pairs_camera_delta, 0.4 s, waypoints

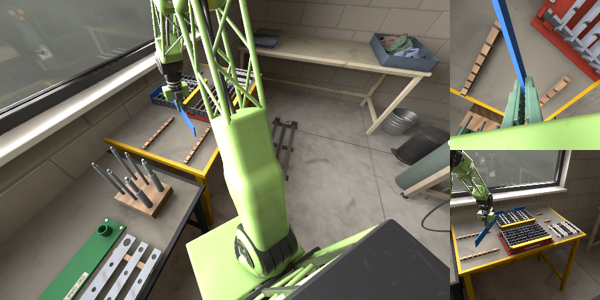R -227 -200 854, 0 66 75, 87 -37 32, 5. Base. Camera 627, 0 -65 -76

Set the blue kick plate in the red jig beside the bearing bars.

position x=+41 y=-102 z=+85 rotation rx=+0.4 ry=+16.5 rz=+18.9 grip=-5 | base forward=+0 left=+0 turn_left=+0.0
